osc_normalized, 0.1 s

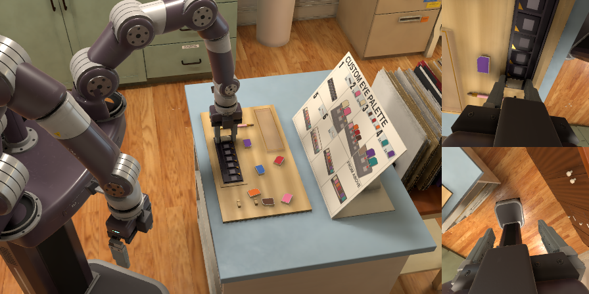R 324 -132 246, 0 0 -100, 0 -100 0, 94. L 319 437 32, 0 0 -100, -86 -51 0, 42. Base. Camera 702 -605 1153, -25 64 -73, 93 36 0

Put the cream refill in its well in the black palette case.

[0.000, 0.000, 0.000, 0.000, 0.000, 0.000, -1.00, 0.000, 0.000, 0.000, 0.000, 0.000, 0.000, -0.02, 0.000, 0.000, 0.000]
